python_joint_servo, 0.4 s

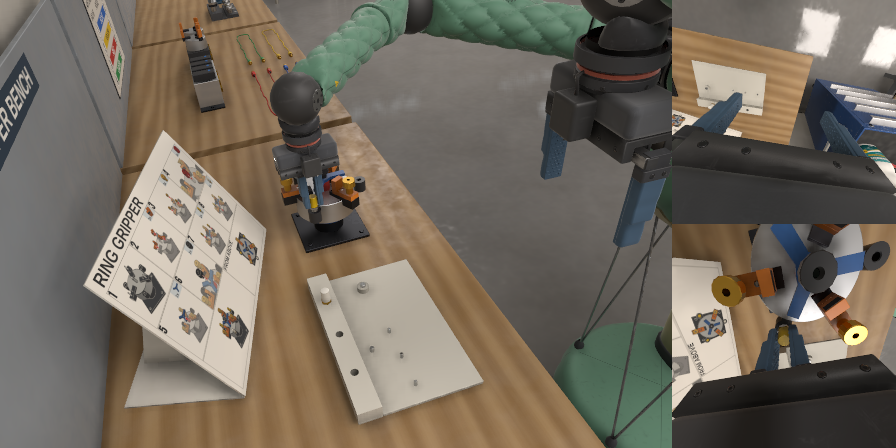R joints 102 36 -99 89 -80 89 136, 868 -162 125, -1 0 -100, -100 -9 1, 15. L joints 140 54 -114 109 121 -98 51, 655 302 376, 0 0 -100, 0 100 0, 110. Torso joints 551. Camera 964 657 686, -13 -78 -61, -97 24 -10
right.servo_j([1.789, 0.630, -1.725, 1.545, -1.396, 1.548, 2.382])
right.gripper.move(0.015)
left.servo_j([2.439, 0.943, -1.998, 1.897, 2.115, -1.702, 0.883])
left.gripper.move(0.110)
torso.move(0.551)

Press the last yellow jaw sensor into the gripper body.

right.servo_j([1.772, 0.630, -1.731, 1.547, -1.409, 1.533, 2.383])
right.gripper.move(0.000)
left.servo_j([2.437, 0.941, -1.999, 1.895, 2.115, -1.702, 0.881])
